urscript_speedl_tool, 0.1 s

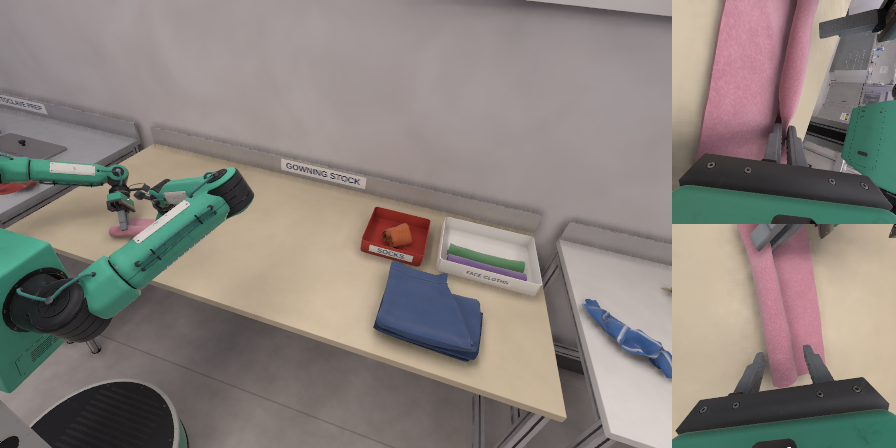R -548 848 1001, -25 92 30, 0 -31 95, 56. L -715 872 1008, 31 59 -75, 4 -79 -61, 8. Base. Camera 901, 4 62 78, 100 -7 0

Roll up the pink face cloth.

speedl(in_tool([-0.014, -0.018, 0.054, -0.18, 0.00, -0.05]), a=5) # right
rq_move(126) # right
speedl(in_tool([0.000, 0.000, 0.000, 0.00, 0.00, 0.00]), a=5) # left
rq_move(240) # left
set_base([0.000, 0.000, 0.00])
